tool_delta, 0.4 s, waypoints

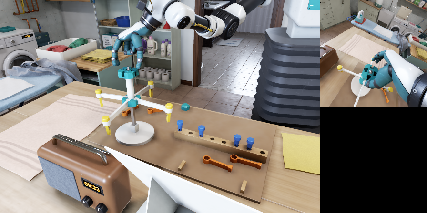R -118 257 755, -15 95 -27, -90 -2 44, 70, tips 15 4 124, 24 89 126, 6 89 125, -10 41 66, -21 39 59. Base. Camera 553, -2 49 87, 100 4 0

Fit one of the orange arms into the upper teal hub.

R503499491500500500501t500500500i500500500m500500500r500500500l500500500 B500500500
